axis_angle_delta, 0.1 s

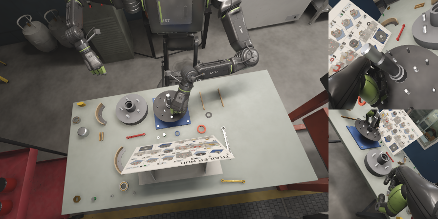R 321 -403 1014, 1 -1 -100, 77 64 0, 15, tips 17 26 106, 17 68 108, 6 44 74, -10 40 66, -21 39 60. L 500 19 929, -1 -2 -100, -92 40 0, 3, tips 18 -34 106, 19 -57 108, 6 -45 63, -10 -43 56, -22 -42 51. Base. Camera 857 77 1761, -39 -14 -91, -9 99 -11

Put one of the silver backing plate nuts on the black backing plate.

right position: 0.0 0.0 0.0; gripper: 1.4; thumb: 0.0 0.0 0.0; index: 0.0 0.0 0.0; middle: 0.0 0.0 0.0; ring: 0.0 0.0 0.0; little: -0.1 0.0 -0.1
left position: 0.0 0.0 -0.4; gripper: 0.0; thumb: 0.1 -0.6 -0.3; index: 0.1 0.6 -0.3; middle: 0.0 0.1 0.0; ring: 0.0 0.0 0.0; little: 0.1 0.1 0.0
base: 0.0 0.0 0.0
